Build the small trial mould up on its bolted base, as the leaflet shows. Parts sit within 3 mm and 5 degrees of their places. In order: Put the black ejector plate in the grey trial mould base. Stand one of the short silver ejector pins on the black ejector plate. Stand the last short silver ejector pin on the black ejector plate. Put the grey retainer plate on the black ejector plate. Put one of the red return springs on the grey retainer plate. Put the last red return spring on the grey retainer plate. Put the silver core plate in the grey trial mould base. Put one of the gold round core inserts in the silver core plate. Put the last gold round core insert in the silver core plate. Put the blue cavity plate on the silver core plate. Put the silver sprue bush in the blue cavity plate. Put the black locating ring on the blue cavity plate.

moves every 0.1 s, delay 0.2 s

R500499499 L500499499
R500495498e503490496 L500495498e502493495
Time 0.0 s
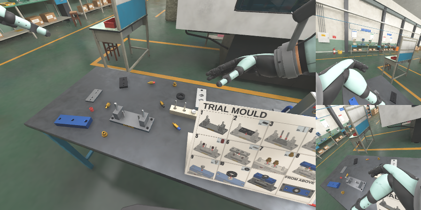C547 R534548318413548492513540591081t513490603i518589604m503589605e621561267 L434519325529560575589513456081t513510603i518411604m503411605e378511248

R500487497501500500500e507471488 L500487496e505479486
R500478497e507459484 L500478495501500500500e509465478
R501475497e504458486 L499475495e513457474
R501477498e502463489 L499477497e516456475
R500482500e501468490 L500481500e517458479
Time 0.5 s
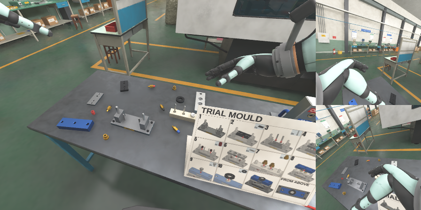C545 R535547321413548492513539591081t513490603i518589604m503589605e624553265 L434518328529559575589513456081t513510603i518411604m503411605e382505242

R500490502499500500500e501477493 L500490503e516467484
R501497502e501489496 L500498503499500500500e512482490
Re501498499 Le505496496
hold
R499498498 L499497498
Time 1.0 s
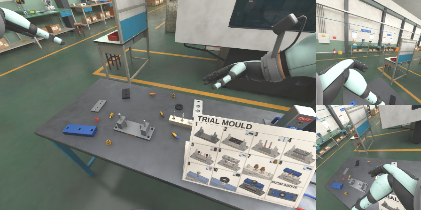C544 R535550325413548491513540591081t513490603i518589604m503589605e625549265 L434521332528560575589513456081t513510603i518411604m503411605e389498238

hold
B500502498
B500507493
B499515486
B499525477
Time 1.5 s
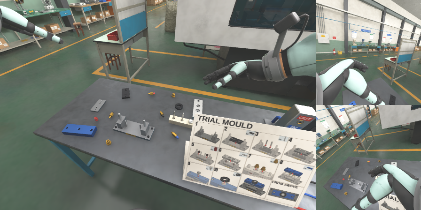C544 R535550324413548492513540591081t513490603i518589604m503589605e624549265 L434521332528560575589513456081t513510603i518411604m503411605e388498238

B499533469
B498541462
B498548456
B499554450
B500559445
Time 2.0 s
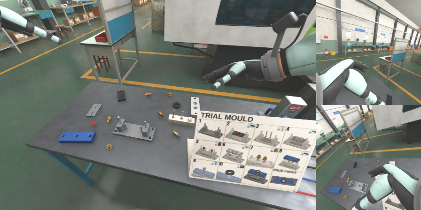C544 R535549324413548491513540591081t513490603i518589604m503589605e624549266 L434521332529560575589513456081t513510603i518411604m503411605e388499238

B500563441
B499566438
B499568437
B500569436
B500568436
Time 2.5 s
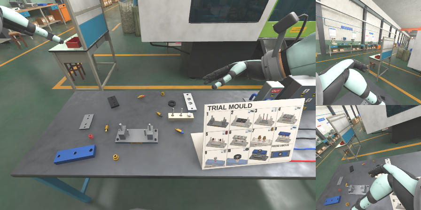C544 R535550325413548492513540591081t513490603i518589604m503589605e624549265 L434521332528560575589513456081t513510603i518411604m503411605e389498238

B499567437
B499564440
B499560444
B499556449
B499550454
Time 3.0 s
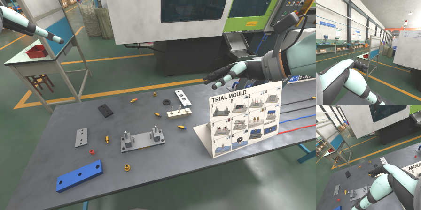C544 R535549325413548492513540591081t513490603i518589604m503589605e625549265 L434521332529560575589513456081t513510603i518411604m503411605e390498238

B499543460
B499535467
B499527475
B499519483
B500510491
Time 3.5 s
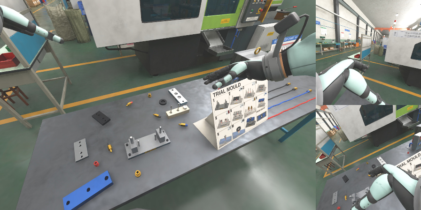C544 R536549324413548492513540591081t513490603i518589604m503589605e626549265 L435521332529560575589513456081t513510603i518411604m503411605e391498238

hold
hold
hold
hold
hold
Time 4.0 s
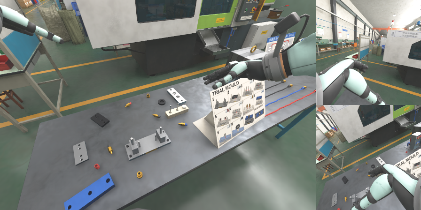C544 R535550324413548492513540591081t513490603i518589604m503589605e624549265 L434521332528560575589513456081t513510603i518411604m503411605e389498238

R498498499
hold
hold
hold
hold
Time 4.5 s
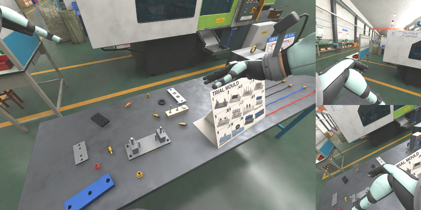C544 R535549324413548491513540591081t513490603i518589604m503589605e625549265 L434521332529560575589513456081t513510603i518411604m503411605e389498238

L501500499499501497500
L502503500498501492500e496504502
L503505500496502487500e495505503
L507507501494503482500e491508505
L511507501493504476500e489511507
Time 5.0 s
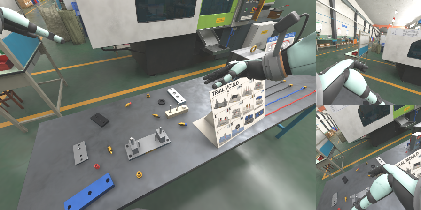C544 R535549324413548491513540591081t513490603i518589604m503589605e625549265 L436522332537559572589501454081t513510603i518411604m503410605e387500239

L514506501491505470500e486515508
L517502501490505464500e484518509
L520497501489505458500e484521511
L522490501488506453500e483524513
L521481502487506448500e482527515
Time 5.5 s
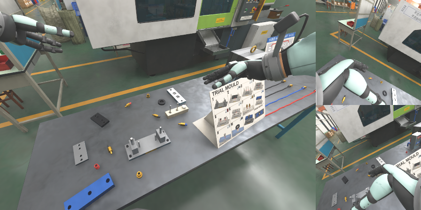C544 R535549324413548491513540591081t513490603i518589604m503589605e625549265 L446524333573536559567443452081t513510603i518411604m503410605e380508243

L516471505486504443500e483530517
L509463508484503440500e485533520
L499457513482503436500e487536522
L485456520479502433500e489538524
L471459529476500432500e492539526
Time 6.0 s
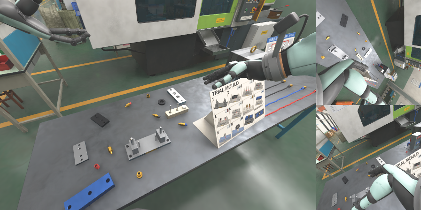C544 R535549324413548492513540591081t513490603i518589604m503589605e625549265 L453506337576463554472407476081t513510603i518411604m503410605e372524253

L459468537472499432500e495541527
L452484544469500433500e499540528
Re500499500 L449502550467500434500e502539527
L451522553463500436500
L459541554461501440500
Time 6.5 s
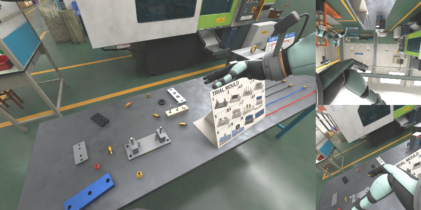C544 R535549324413548492513540591081t513490603i518589604m503589605e625549265 L428493361506448585400499506081t513510603i518411604m503410605e370544266

L471556551460502445500e512535527
L480575548458499453500e513532523
L487592542455495464500e513528519
L492605531454493477500e512523515
L492613516454493491500e510517512
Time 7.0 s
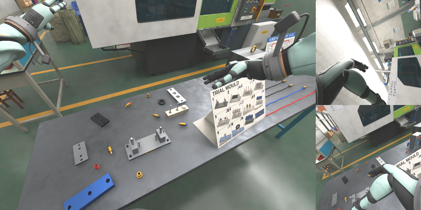C544 R535549324413548492513540591081t513490603i518589604m503589605e625549264 L412532389490532594441574469081t513510603i518411604m503410605e376562278

L493611500455495500500e508513509
L496598487459498504500e507510507
L500582479464501504500e507508507
L502565476470504503500e506506506
L502550476476504503500e505504506
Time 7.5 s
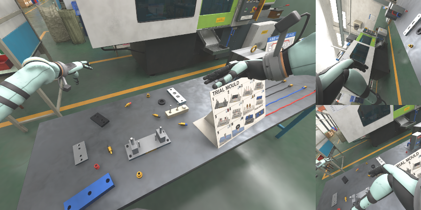C544 R535549324413548492513540591081t513490603i518589604m503589605e625549264 L409591388486589543447530420081t513510603i518411604m503410605e380569282

L502536480481504502500e505505505
L502522485487503501500
L502511491493502501500
hold
hold
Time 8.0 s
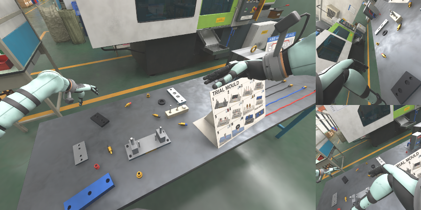C544 R535549324413548491513540591081t513490603i518589604m503589605e625549264 L410610378484598515441503419081t513510603i518411604m503410605e381571283

hold
L500498499
hold
hold
L501497498
L501496498
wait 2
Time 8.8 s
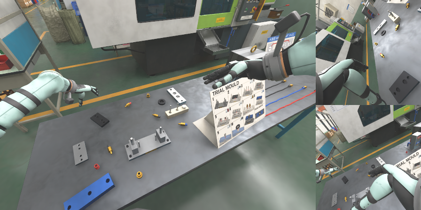C544 R535549324413548491513540591081t513490603i518589604m503589605e625549264 L410609377484598515441503419081t513510603i518411604m503410605e381571283

L500500499m500501500
L500510499t500495501i500505501m500505500
L501522498
L502532498i500505501m500505500
L502538499500500499500t500495500i500504500m500505500
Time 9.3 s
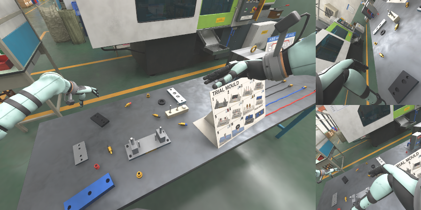C544 R535549324413548491513540591081t513490603i518589604m503589605e625549264 L410614377484598514441503419079t513507604i518415605m503414605e382573283

L502540499t500489501i500507501m500503500
L502538499500500500500t500498500i500501500m500502500
L501531498t500491501i500506501m500504500
L501522498t500503499i500499499m500501500
L501511498
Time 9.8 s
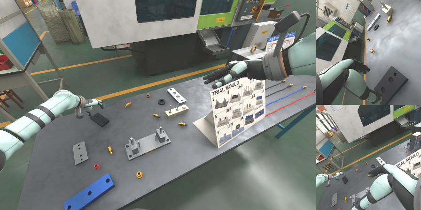C544 R535549324413548491513540591081t513490603i518589604m503589605e625549264 L411635377485598514441503419067t513499605i518421606m504419605e386584283

Lt500505499
Li500498500
L501498499
hold
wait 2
L499507500
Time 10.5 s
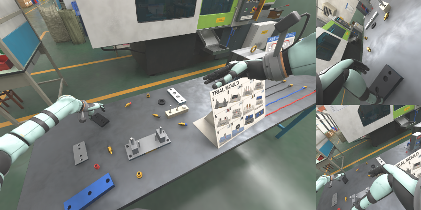C544 R535549324413548491513540591081t513490603i518589604m503589605e625549264 L411639377485598514441503419070t513502604i518419605m504419605e387585283

L497515501500499500500
L498518500
L499518500
L500515499
L500509499
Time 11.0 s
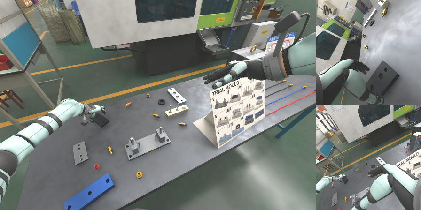C544 R535549324413548491513540591081t513490603i518589604m503589605e625549264 L410647378485598514442502419070t513502604i518419605m504419605e390589283

L500504499
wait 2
Lt500495500i500503500m500503500
L500499499t500493500i500505500m500505500
Lm500505500
Lt500494500i500505500m500505500
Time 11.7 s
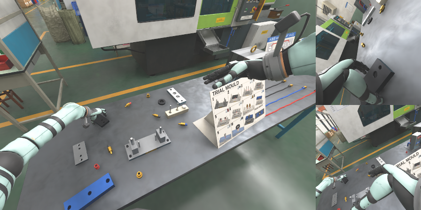C544 R535549324413548491513540591081t513490603i518589604m503589605e625549264 L410650378485598514442503419066t513500604i518421605m504421605e391591284

Lt500493500i500505500m500505500
Li500505500m500505500
Lt500499500i500505500m500505500
Lt500498500i500501500m500501500
Lt501485500i500508500m500504500
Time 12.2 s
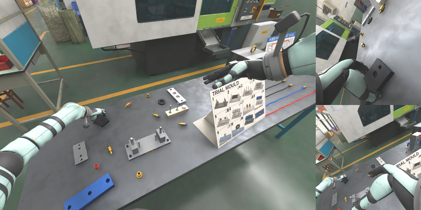C544 R535549324413548491513540591081t513490603i518589604m503589605e625549264 L410650378485598514442503419053t512494604i518429605m504428605e391591284

Lt502471496i500516499m500508499
Lt503462491i499523497m500512498
L501499499i499523496
Lt503463490i499524495m500513497
hold
L501498499
L501490499
L502481498500499500500
L507469492501495500500
L513460484501491500500
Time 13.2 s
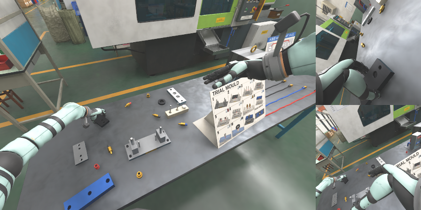C544 R535549324413548491513540591081t513490603i518589604m503589605e625549264 L411648377485598513442502418050t512492605i517429605m503429605e390589283

L517458479500487500500
L519459478500485500500
L520461478500485500500
L519464479500486500500
L515470483500490500500
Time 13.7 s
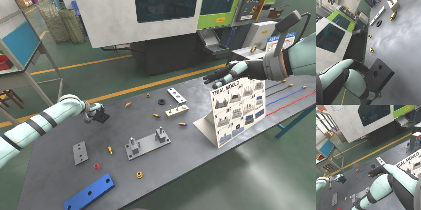C544 R535549324413548491513540591081t513490603i518589604m503589605e625549264 L418629368482598510461503408050t513491605i517429605m503429605e381581278

L511477487500494500500
L506486492
hold
hold
hold
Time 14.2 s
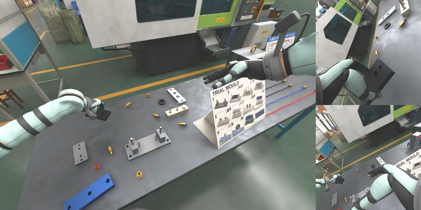C544 R535549324413548491513540591081t513490603i518589604m503589605e625549264 L424619362481598508473503404050t513492605i517429605m503429605e380578277

hold
hold
B501495503
B502485508
L504496499500500500500 B504475514
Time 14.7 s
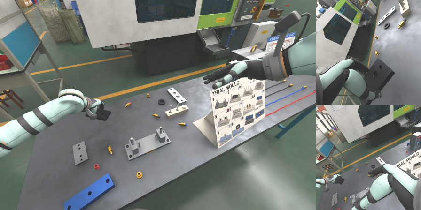C544 R535549324413548491513540591081t513490603i518589604m503589605e626549264 L424619362481598508473503404050t513492605i517429605m503429605e381578277

B505465519
L506494499 B507456524
Lt501463490 B509449528
B510443531
B510439534
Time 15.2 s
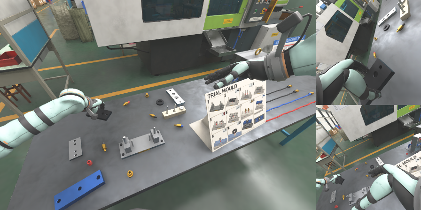C544 R536549324413548492513540591081t513490603i518589604m503589605e626549264 L425619362481598508473502404050t513492605i517429605m503429605e381578278

L500497499 B511436535
B511435536
B511435536
B511437534
B510441532
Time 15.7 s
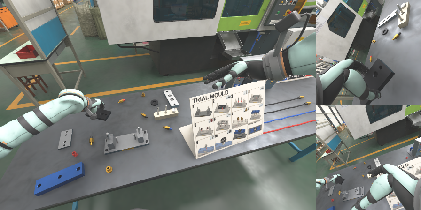C544 R535549324413548491513540591081t513490603i518589604m503589605e625549264 L424619362481598508473502404050t512491605i517430605m503429605e380578278

B509447529
B507455525
B506463521
B505472516
B503482510
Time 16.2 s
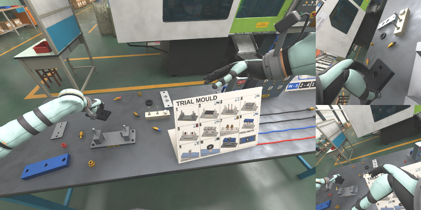C544 R535549324413548491513540591081t513490603i518589604m503589605e623549264 L423619362481598508473502404050t512491605i517430605m503429605e378578277

B501492504
hold
hold
hold
hold
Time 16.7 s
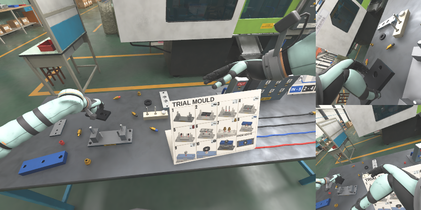C544 R535549324413548491513540591081t513490603i518589604m503589605e625549264 L424619362481598508473502404050t512491605i517430605m503429605e380578277

hold
hold
hold
hold
L504488493500496500500
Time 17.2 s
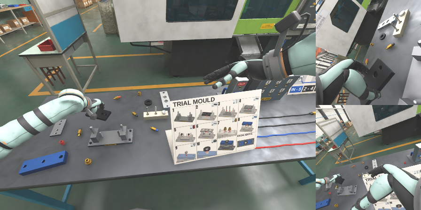C544 R535549324413548491513540591081t513490603i518589604m503589605e625549264 L424619362481598508473502404050t512491605i517430605m503429605e380578277

L509480488500492500500
L516483482501489500500
L520492476501486501500
L522499474500485501500
L521504475500485500500
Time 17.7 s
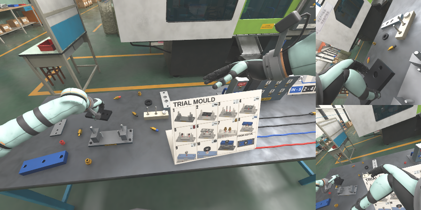C544 R535549324413548491513540591081t513490603i518589604m503589605e625549264 L429615354480598505489503401050t511491605i517430605m503429605e381578278

L517507480500488500500
L512508486500492500500
L506505492
L502500496
hold
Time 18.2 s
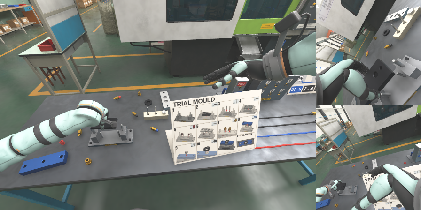C544 R535549324413548491513540591081t513490603i518589604m503589605e625549264 L437620346479598501508503400050t511491605i517430605m503429605e385584281

hold
Lt504463490i500523496m500513498
hold
hold
L501498499500499498500
L502500499499498496500
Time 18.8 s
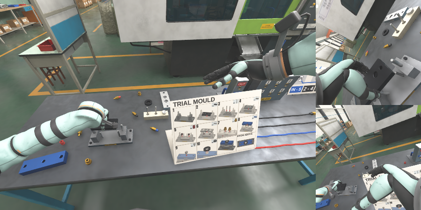C544 R535549324413548491513540591081t513490603i518589604m503589605e625549264 L437620345479598501508503400050t512491605i518429605m503429605e385584281

L501505499
L501511499
L501514498
L500514498
L500513499
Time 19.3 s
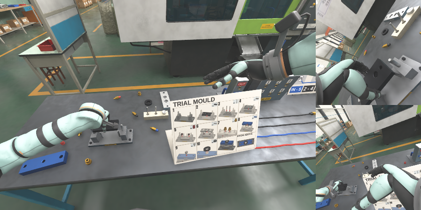C544 R535549324413548491513540591081t513490603i518589604m503589605e625549264 L437625345483598500510501400050t512491605i518429605m503429605e385587279

L501510499
L501505499
hold
hold
hold
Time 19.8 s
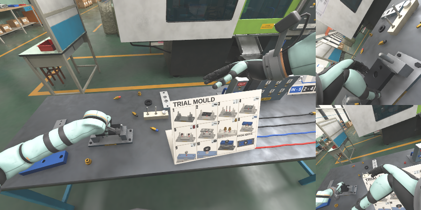C544 R535549324413548491513540591081t513490603i518589604m503589605e625549264 L437632345483598500510501400050t512491605i518429605m503429605e386590278

hold
L500496498
L499497498
L500501499500501500500
L500505499
L500509499
L501513499
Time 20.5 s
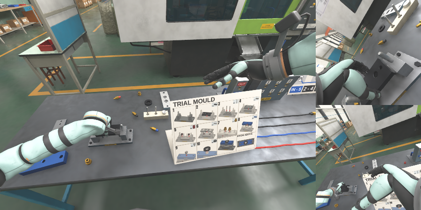C544 R535549324413548491513540591081t513490603i518589604m503589605e625549264 L437633345483599500509501400050t512491605i518429605m503429605e386590277

L501517498
L501518498
L501515498
L500510498
L501504498
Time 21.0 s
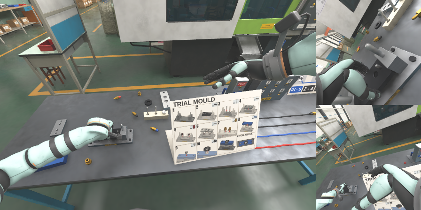C544 R535549324413548491513540591081t513490603i518589604m503589605e625549264 L437643345483598500509501400050t512491605i518429606m503429606e388594275

hold
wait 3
L500498498t501481497i500512499m500507499
Lt501500500i500500501m500501500
Lt500501500i500499500m500499500
Lt500502500i500499500m500499500
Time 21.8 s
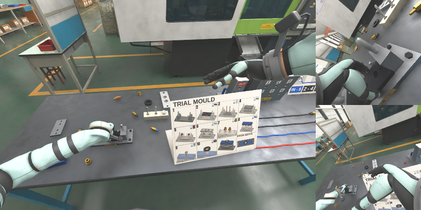C544 R535549324413548491513540591081t513490603i518589604m503589605e625549264 L437646345483599500509501400051t513492605i518428606m503428606e388595275

L500498499t500502500i500499500m500498500
Lt500502500i500498500m500498500
Lt500509500i500492500m500492500
Lt500510500i500490500m500491500
Lt500507499i500494499m500494499
Lt500502499i500500499m500500499
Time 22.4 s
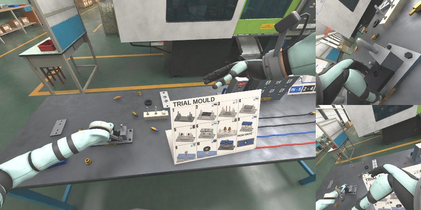C544 R535549324413548491513540591081t513490603i518589604m503589605e625549265 L437646346483598500509501400069t512501605i518419606m503419606e388595275

L500497499t500499500i500503500
L500488499i500501500
L501478500
L505466503500502499500
L510457507500504498500e499483515
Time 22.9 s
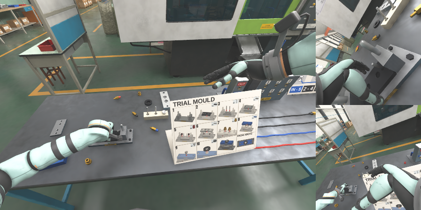C544 R535549324413548491513540591081t513490603i518589604m503589605e625549264 L437641346483599500509501400070t512502605i518419606m503419605e388594276

L519458514500506497500e506484522
L527462520500507497500
L533469525499508496500
L537476528499509496500
L539482530500509496500
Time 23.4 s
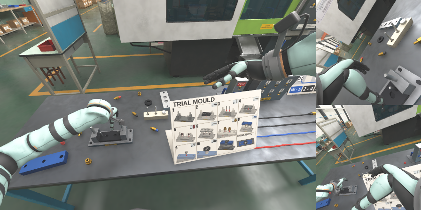C544 R535549324413548492513540591081t513490603i518589604m503589605e625549265 L449621355488599501497500400070t512502605i518419606m503419605e393587288

L540486530500509495500
L541489530500509495500
L541494531500509496500
L540501531501508496500
L537509528501507497500
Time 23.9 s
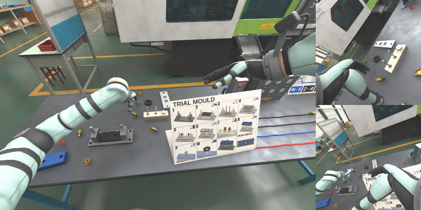C544 R535549324413548492513540591081t513490603i518589604m503589605e625549264 L472615372496600500480499402070t512502605i518419606m503419605e412585303

L525517519501505498500
L513521510501503498500
L504514503
hold
L498500499
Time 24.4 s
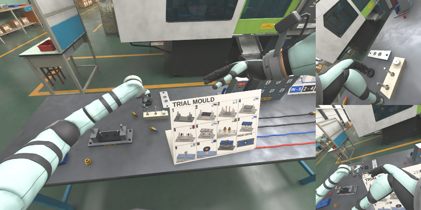C544 R535549324413548491513540591081t513490603i518589604m503589605e624549264 L484623381499600500472500404070t512502605i518419606m503419605e425586306

hold
hold
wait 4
L499499498
hold
hold
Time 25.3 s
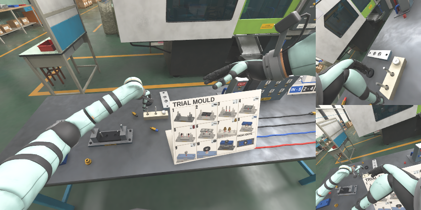C544 R535549324413548491513540591081t513490603i518589604m503589605e625549264 L484623381500600501472500404070t512502605i518419606m503419605e425586306

L499498499
L499500499t500498500i500502500m500503501
L498508500t500493500i500508500m500509501
L498516501t500489500i500511500m500512500
L499517500t500490500i500511500m500512500
L499515499t500490500i500511500m500512500
